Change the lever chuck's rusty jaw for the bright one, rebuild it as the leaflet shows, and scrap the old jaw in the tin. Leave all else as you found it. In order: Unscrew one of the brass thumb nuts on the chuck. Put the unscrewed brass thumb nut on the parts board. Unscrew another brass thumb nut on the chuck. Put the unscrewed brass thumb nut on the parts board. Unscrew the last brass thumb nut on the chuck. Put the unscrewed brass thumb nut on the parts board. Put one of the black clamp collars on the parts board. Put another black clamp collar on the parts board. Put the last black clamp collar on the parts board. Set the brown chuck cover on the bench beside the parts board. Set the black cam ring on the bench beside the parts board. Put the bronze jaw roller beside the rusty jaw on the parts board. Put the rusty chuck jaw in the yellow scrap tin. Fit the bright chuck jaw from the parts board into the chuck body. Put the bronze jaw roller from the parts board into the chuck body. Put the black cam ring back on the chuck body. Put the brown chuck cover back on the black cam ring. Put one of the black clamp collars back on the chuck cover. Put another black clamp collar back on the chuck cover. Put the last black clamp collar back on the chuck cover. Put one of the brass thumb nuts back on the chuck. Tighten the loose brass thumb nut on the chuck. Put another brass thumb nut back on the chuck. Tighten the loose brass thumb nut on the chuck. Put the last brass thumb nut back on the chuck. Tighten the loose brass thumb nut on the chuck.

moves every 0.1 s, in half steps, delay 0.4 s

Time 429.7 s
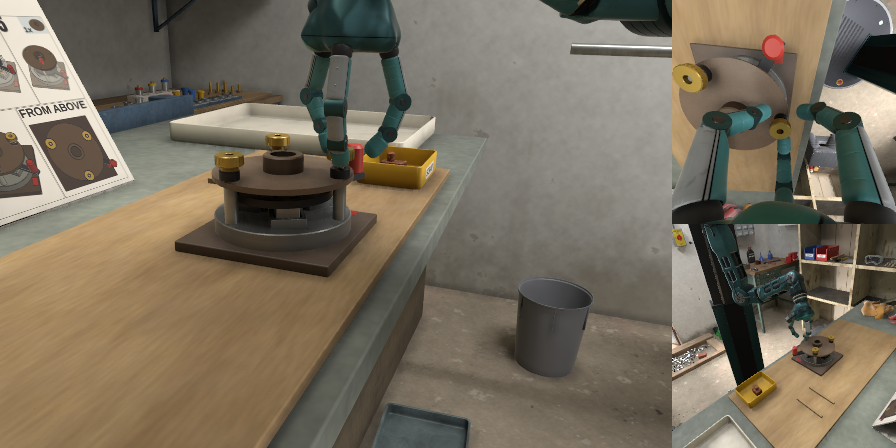C520 R504529393500600499558499419040t500474652i523513653m472516654e577489389

R484500478503456500500m512493496
R487500480503416500500m510494496
R499498492500406500500
R504500501500404500500m499501500
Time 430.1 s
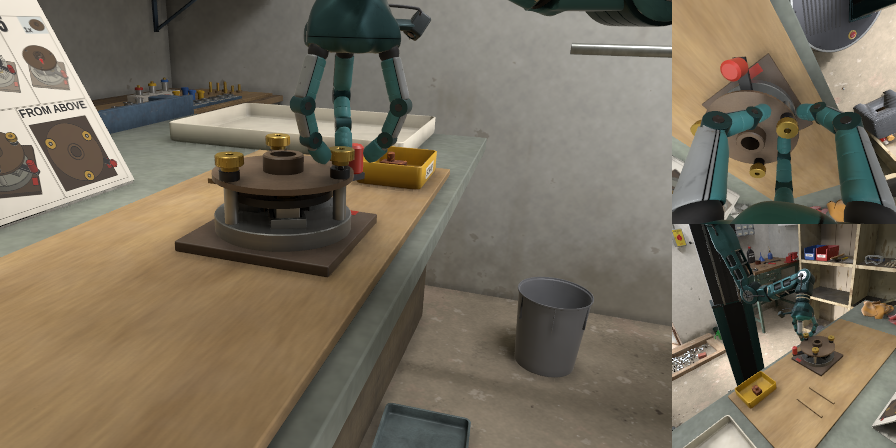C520 R503529393500600499512499401037t500474652i523513653m475514653e569487387

R503500502502404501500m497502501
R502500501500406503500m496502502
R500500503499410502500m496502502
R500500503499432502500
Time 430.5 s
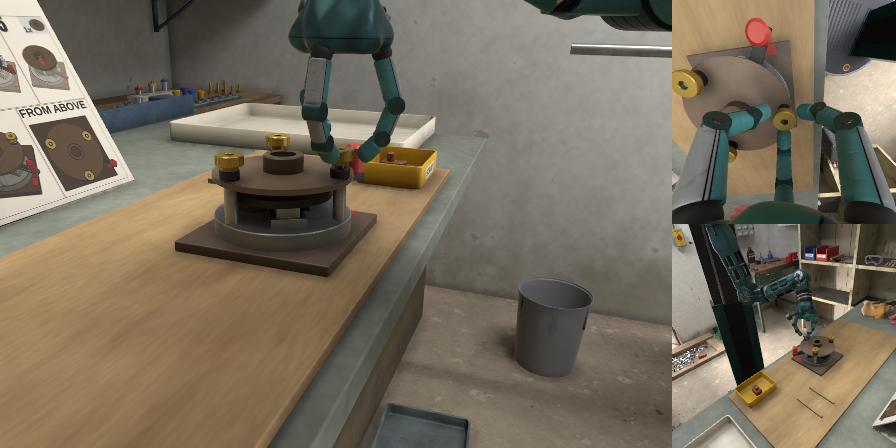C520 R502529390501600500568499427031t500474652i523513653m483510650e576489388

R499498502499460502500m498501501
R500498500500484500500
R500500500500494500500m499501500
hold
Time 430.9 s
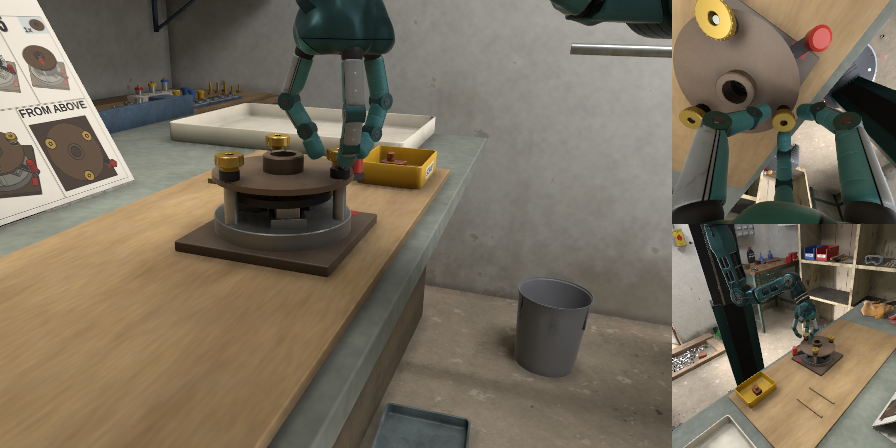C520 R502530391500600500598500478035t500474652i523513653m479512652e582490391

hold
hold
hold
hold
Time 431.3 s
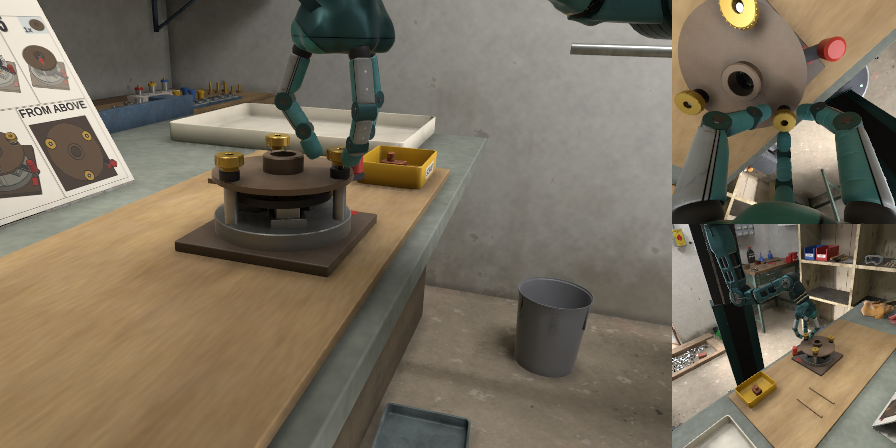C520 R502529391500600500599500486036t500474652i523513653m478513653e583490391

R502502501
hold
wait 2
R502500517500506500500
R501500531500518500500
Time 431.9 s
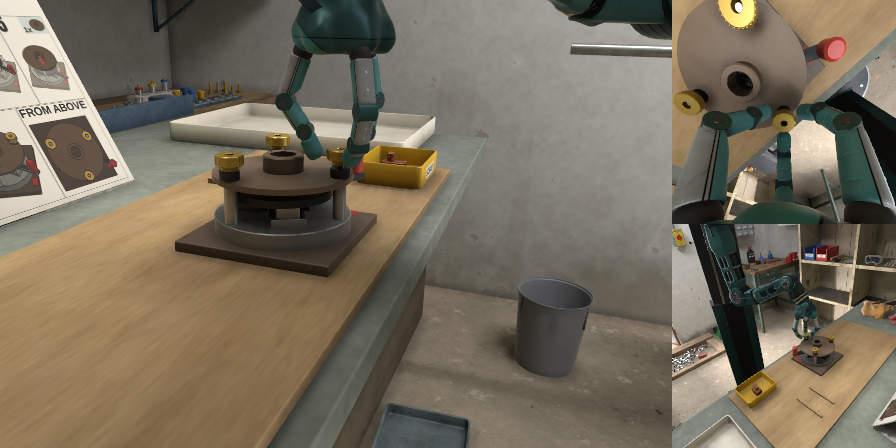C520 R502530391500600500599500486036t500474652i523513653m477513653e583490391

R505500524500548500500
R504500508501578498500
R503500500501594498500m506496498
R500500500502598501500m507496498
R499502502503598500500m509495498
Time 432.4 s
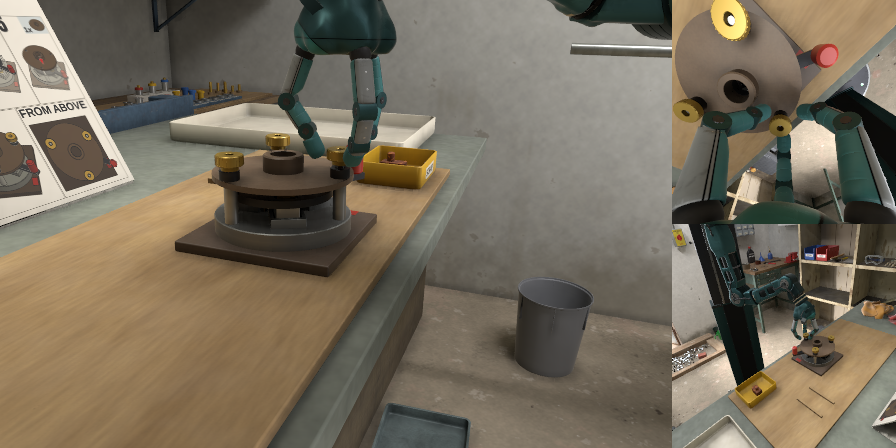C520 R502530394500600499597500477039t500474652i523513653m473516654e583490391

R501502506503600500500m510494497
R505500506501600498500m511494497
R508500503501592498500m512493496
R497500490502556497500m513493496
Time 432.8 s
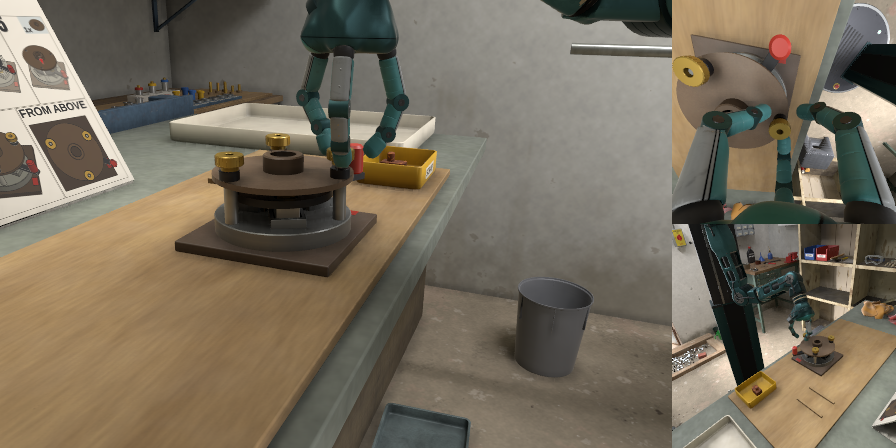C520 R504530393500600499564499423040t500474652i523513653m472516654e577489389

R484500478502510497500m513492496
R488500483501450498500m511493496
R499500492500402500500
R506500499500378500500m503498498
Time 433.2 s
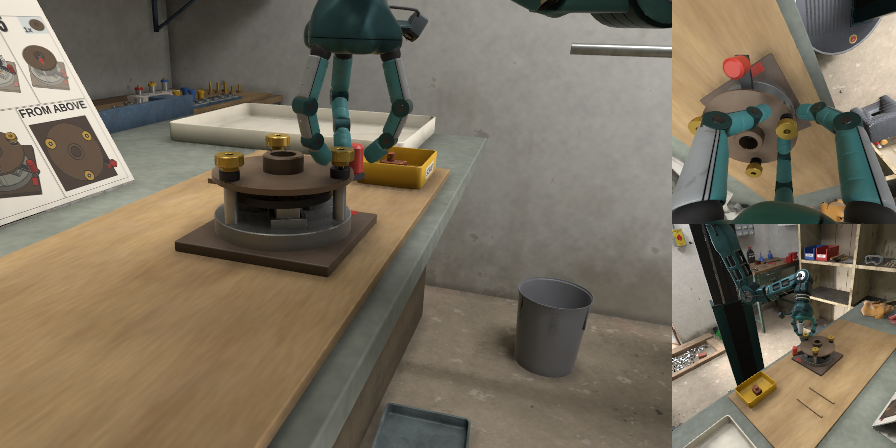C520 R504530393499600500503500400038t500474652i523513653m475515653e568487387

R506498502500374500500m501499499
R503498502500372500500m500500499
R501500506499380502500m499500500
R500500520499422504500m498501501
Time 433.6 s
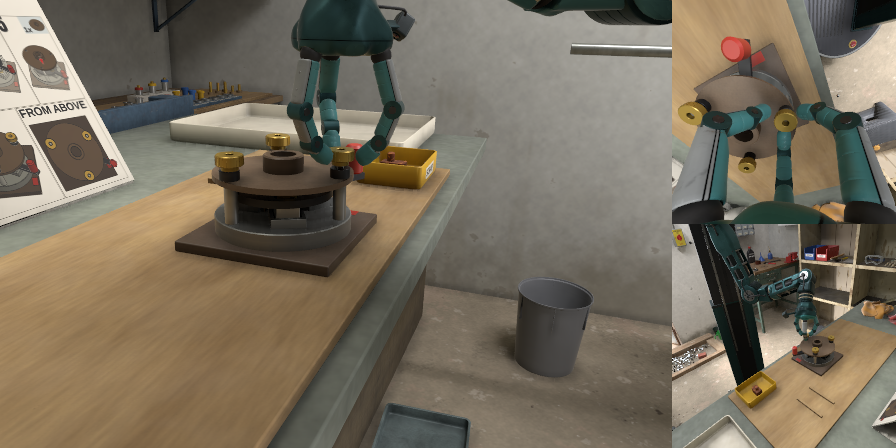C520 R502530390500600500545500411031t500474652i523513653m483510650e574488388

R503500532500474503500m498501501
R506500525500532500500m500500501
R506500512500572500500m504498499
R503500502502594501500
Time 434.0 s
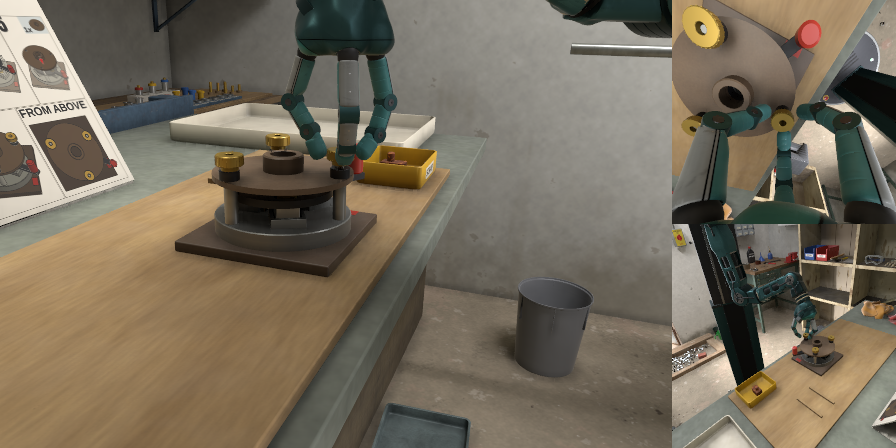C520 R502530391501600500597499474033t500474652i523513653m481511651e582490391

R498500499502600501500m508496498
R496500502502600501500m509495497
R496502505503600500500m510494497
R504502508501600498500m511494496
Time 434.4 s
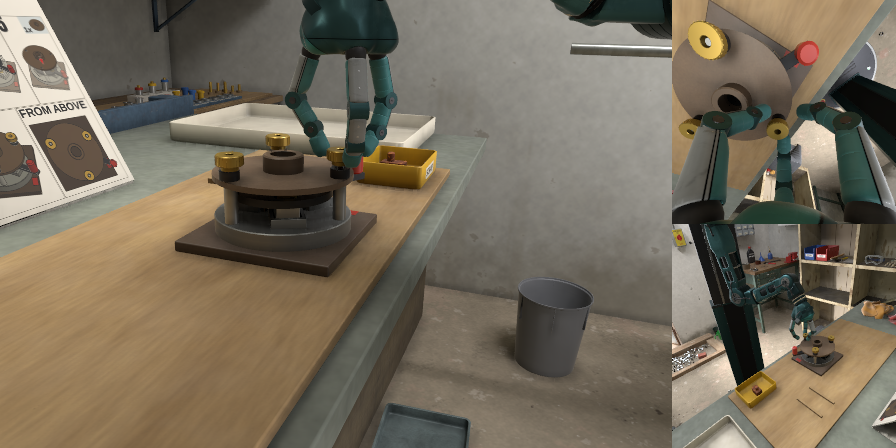C520 R504530394501600499587499450039t500474652i523513653m473516654e581490390

R508500506501594498500m512493496
R499500492501558498500m513493496
R487500478502510497500m513492496
R489500482501448498500m512493496
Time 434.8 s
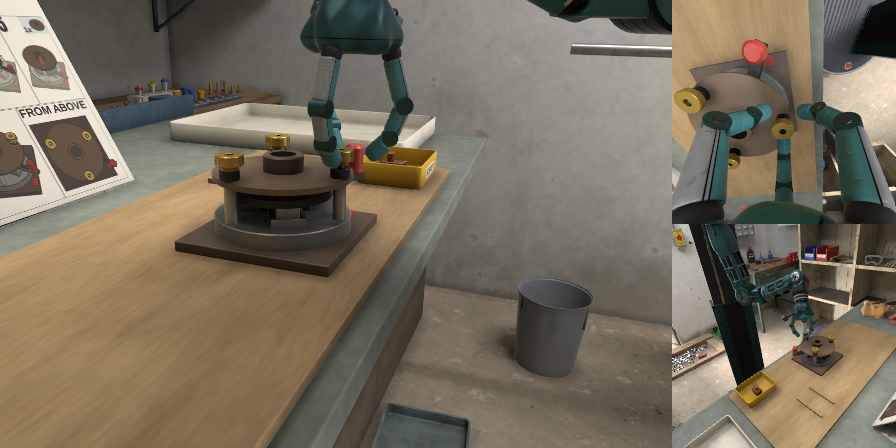C520 R504530393499600499535500406039t500474652i523513653m473516654e572488388

R499500492501402498500
R506500499500378500500m504498498
R506498502500372500500m502499499
R505498504500372500500m500500499
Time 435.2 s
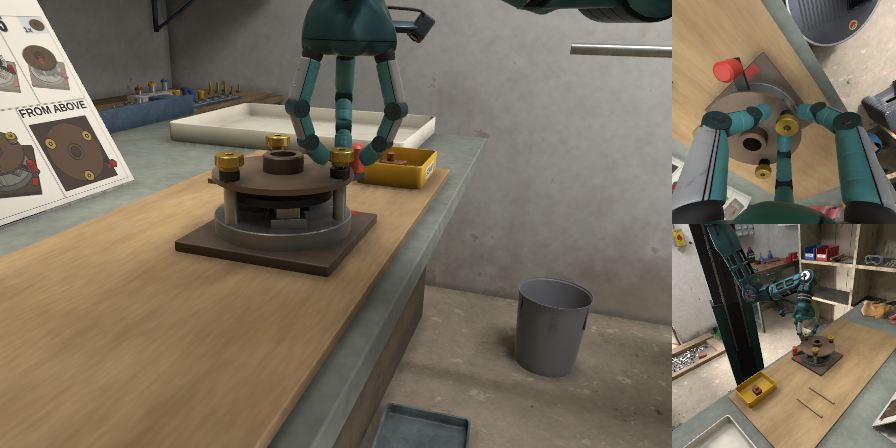C520 R502530391500600500508500400033t500474652i523513653m481511651e568487386

R501498506499380502500m499500500
R497498520499422504500m498501500
R499498534500474503500m498501501
R502500527500532500500
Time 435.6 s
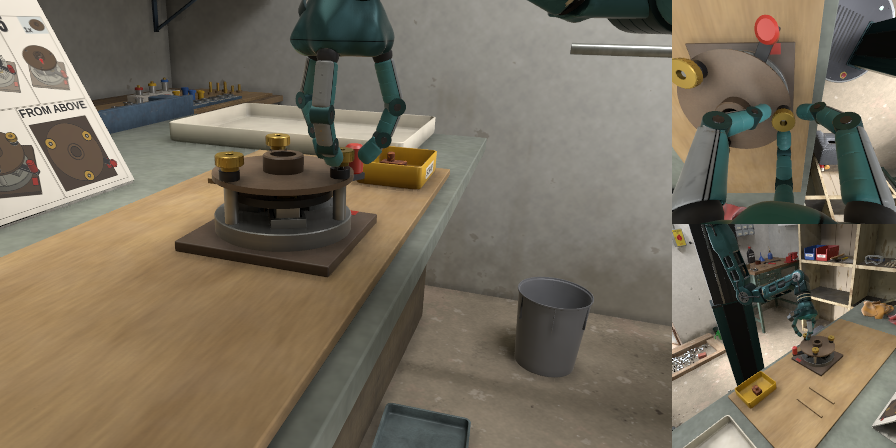C520 R502530390501600500579499439031t500474652i523513653m483510651e580490390

R506502512500572500500m504498499
R503502502502594501500m507496498
R499500502502600501500m508495498
R498502503503600500500m510494497
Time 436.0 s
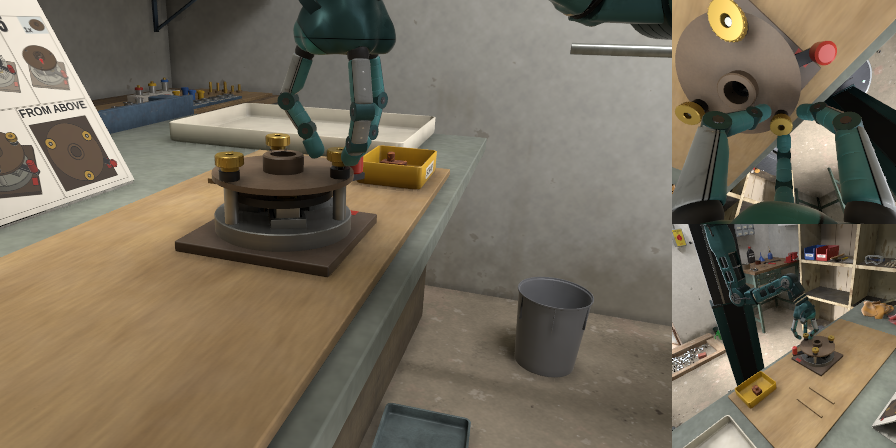C520 R503529394501600500596499471039t500474652i523513653m473516653e583490391

R501502506503600500500
R505502506501600498500m512493496
R508502506501594498500m513493496
R496500492502556497500m513492496
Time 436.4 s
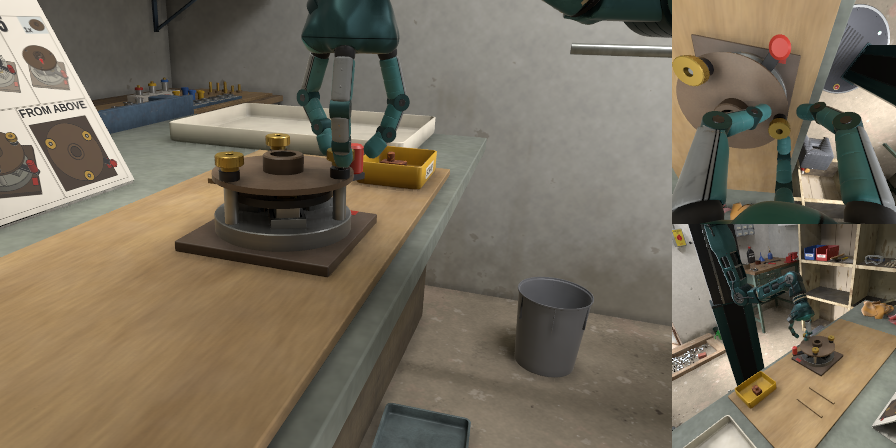C520 R504529393500600499565499424040t500474652i523513653m472516654e577489389

R486500479502510497500m514492496
R489500482501450498500m512493496
R499500492498402499500m507496497
R507500498500378500500m503498498
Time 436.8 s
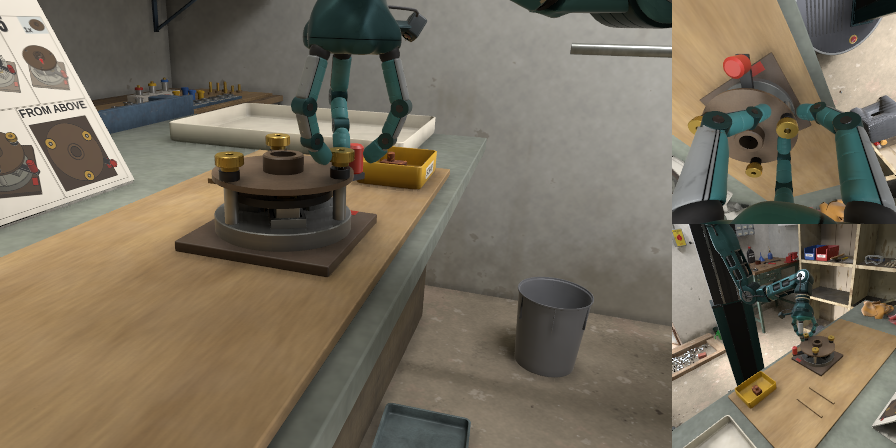C520 R504530393499600499505500400039t500474652i523513653m474515653e568487387

R507500500500374500500m501499499
R506500502500374500500m500500499
R502500507499380502500m499500500
R500500520499422504500m498501501
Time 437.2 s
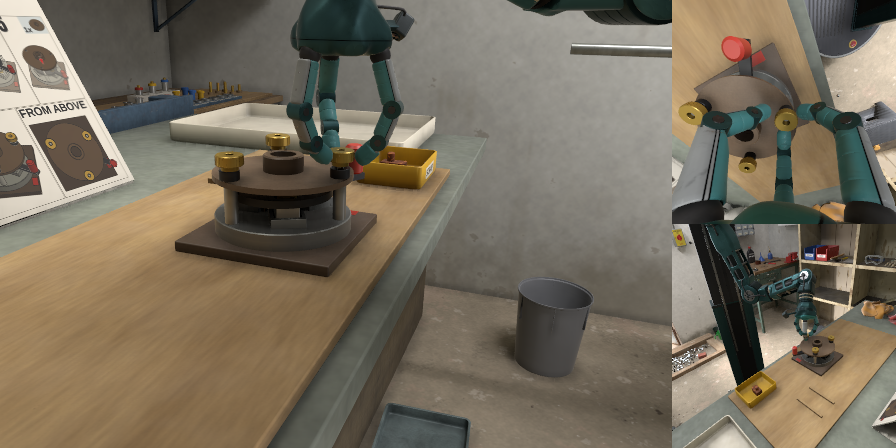C520 R501530391501600499545499411031t500474652i523513653m484509650e574488388

R499500532499474504500m498501501
R503500525502532501500m500500501
R506502512501572498500m504498499
R505504504500594500500
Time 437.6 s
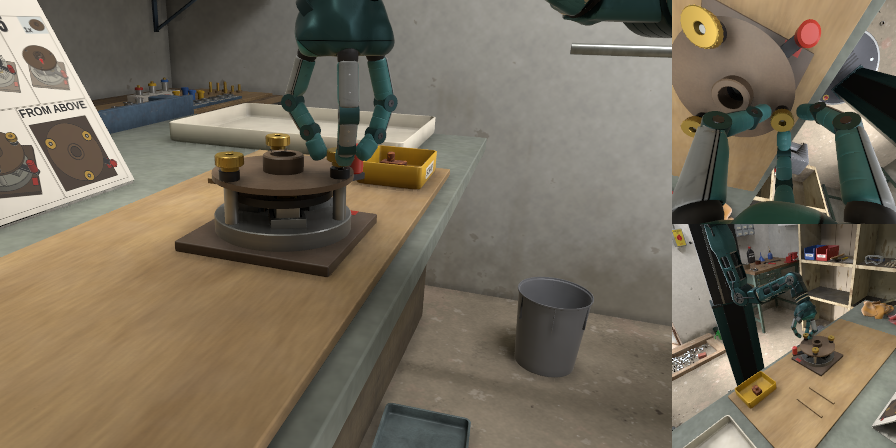C520 R502530391501600500597499474033t500474652i523513653m481511651e582490391

R502504501502598501500m508496498
R499502502503600500500m509495498
R499502504503600500500m510494497
R502502507503600500500m511494497
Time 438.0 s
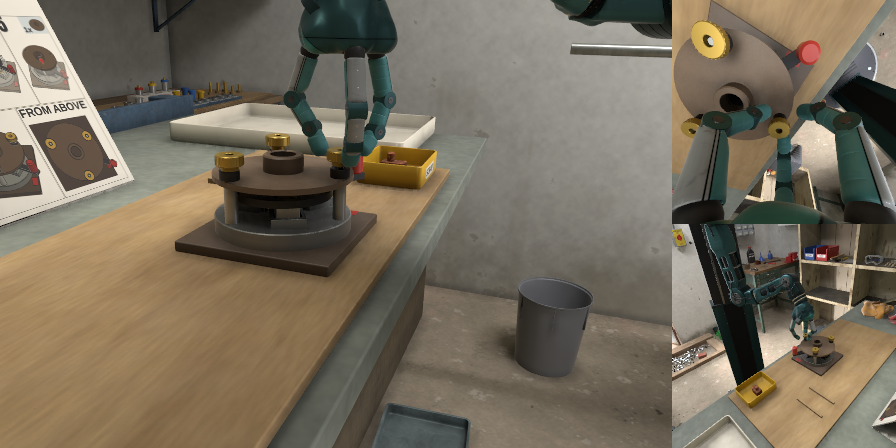C520 R504530394501600499587499450039t500474652i523513653m473516653e581490390

R506502505501588498500m512493497
R496502492502524497500m512493496
R486500479502454497500m512493496
R489500482501414498500m511494496
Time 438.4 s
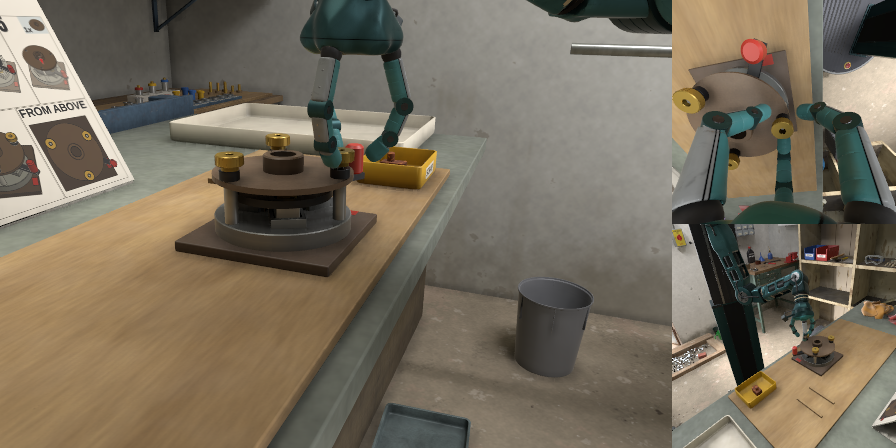C520 R504530393499600499535500406039t500474652i523513653m473516654e572488388

R500498493500406500500
R504498501500404500500m502499499
R503500502500404500500m500500499
R503502502500404500500m499500500
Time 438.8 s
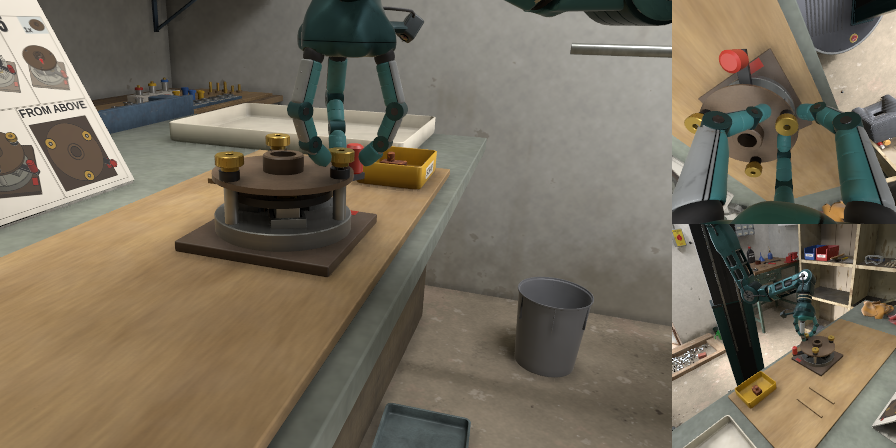C520 R502530391500600500532500405033t500474652i523513653m482511651e571488387

R502500504499408502500m499501500
R500498503499432502500m498501501
R500498500499460502500m497501501
R500500497499482502500m498501501
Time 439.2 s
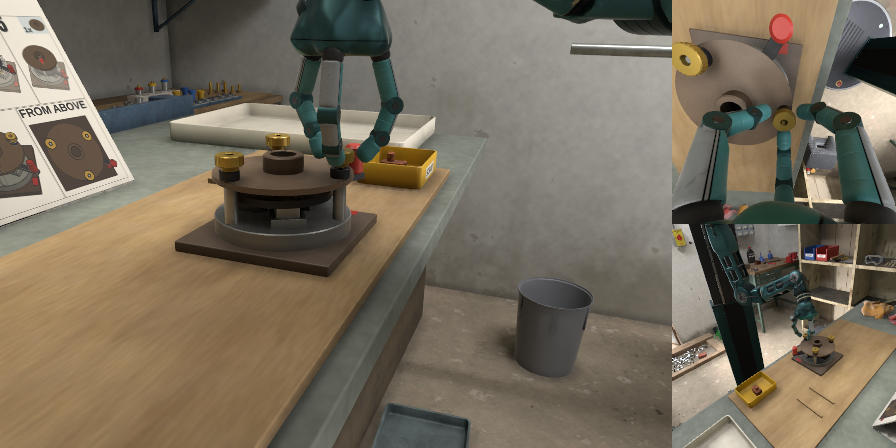C520 R502530390501600500584499445032t500474652i523513653m483510650e580490390

Rm497502501
hold
R500500500500500500500
R501500506
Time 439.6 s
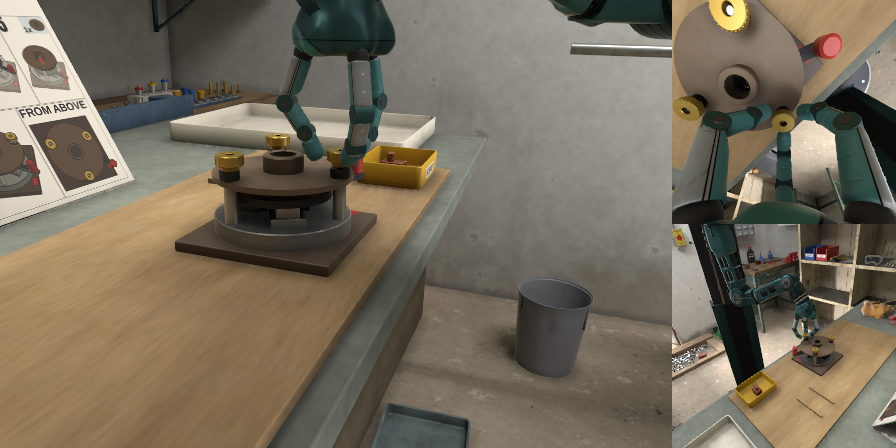C520 R502530391500600500599500484034t500474652i523513653m480511651e583490391

R501500518500506500500
R501500531500516500500
R503500522500546500500
R506500509501578498500
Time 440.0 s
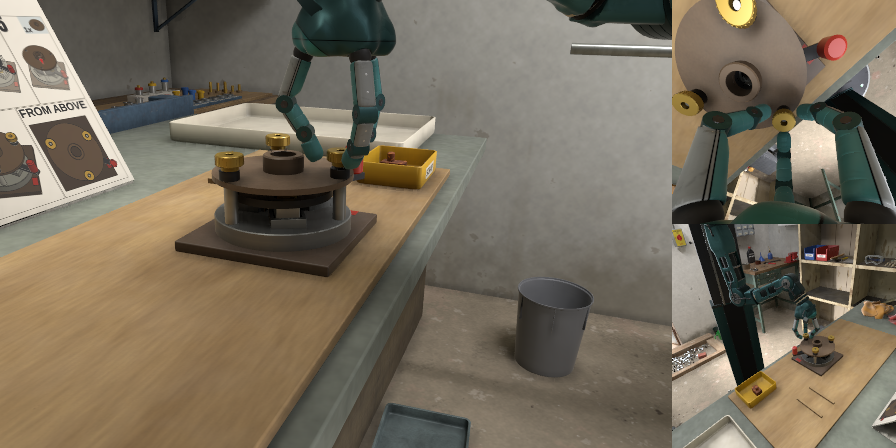C520 R502530391500600500599500485035t500474652i523513653m478513652e583490391

R504500501503596500500m506496499
R500500500502598501500m507496498
R499500502502598501500m509495498
R499500504503600500500m510494497
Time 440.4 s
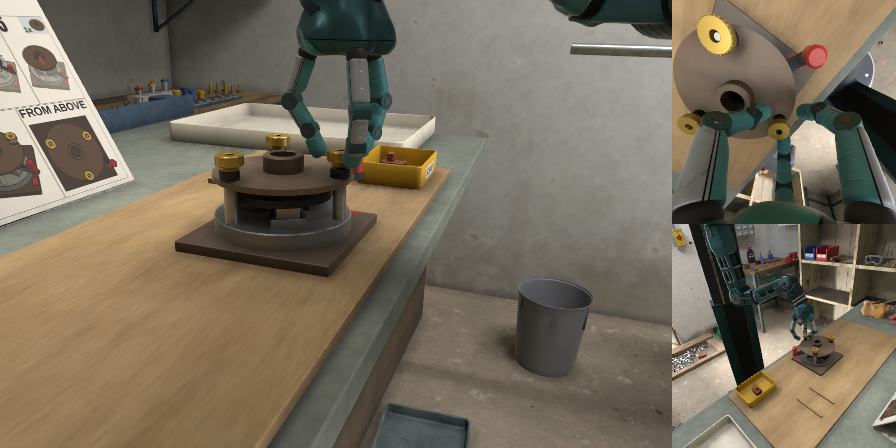C520 R503530394501600499590499457040t500474652i523513653m472516654e582490391

R504500505503600500500m511494497
R505502504501594498500m512493496
R493500492501558498500m513493496
R482500481501510498500m513492496
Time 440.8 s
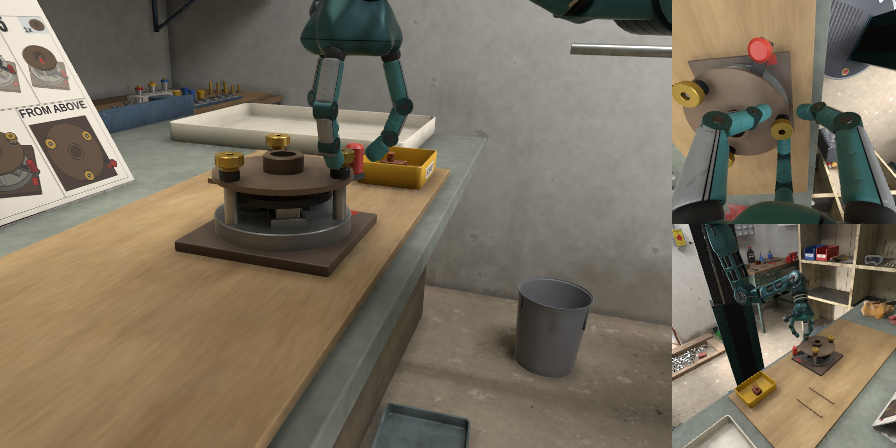C520 R504530393500600499543500410040t500474652i523513653m471516654e575489388

R486500482501448498500m511494496
R499500492500402497500
R506498499500378500500m502499499
R506498502499374502500m500500499
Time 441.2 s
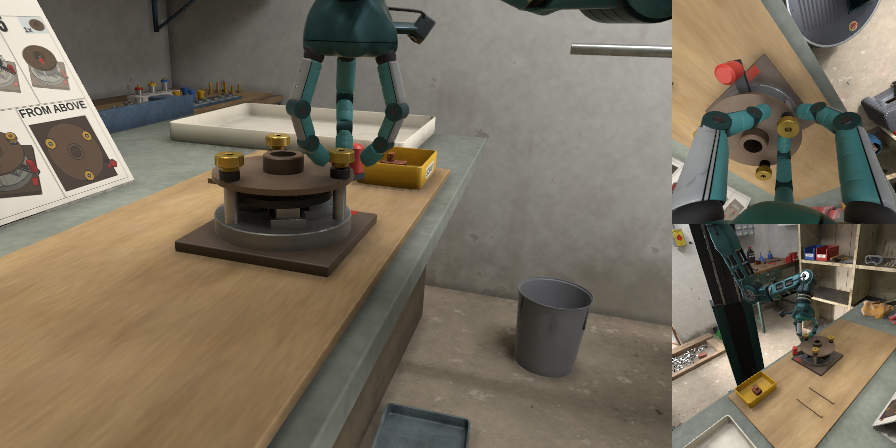C520 R502530392499600500504500400034t500474652i523513653m480512652e567486386

R505500504499374502500m499500500
R501500506500382503500m499501500
R498498519500422503500m498501501
R500500533500474503500m498501501
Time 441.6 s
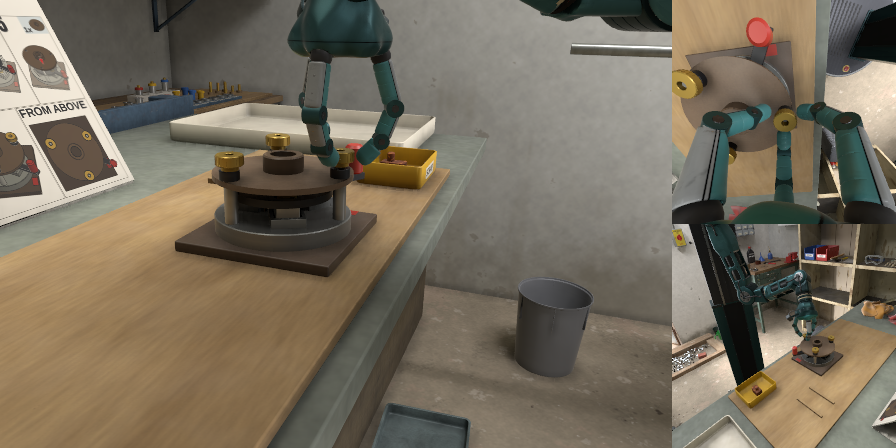C520 R502530390501600500572499431032t500474652i523513653m483510650e577489389

R505500526500532500500
R507502510500572500500
R506502502500594500500
R502500501502600501500m509495498
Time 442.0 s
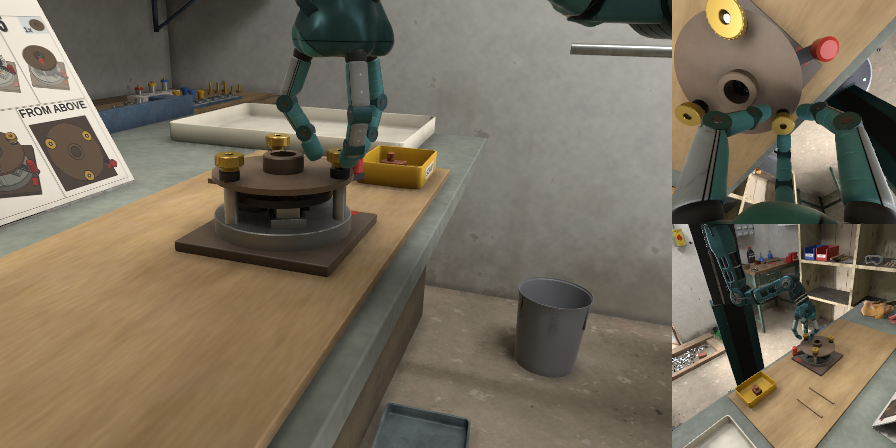C520 R502530393500600500598500479038t500474652i523513653m475515653e583490391

R498500503503600500500m509495497
R499502504503600500500m511494497
R505502506501600498500m512493496
R509500504501594498500m512493496
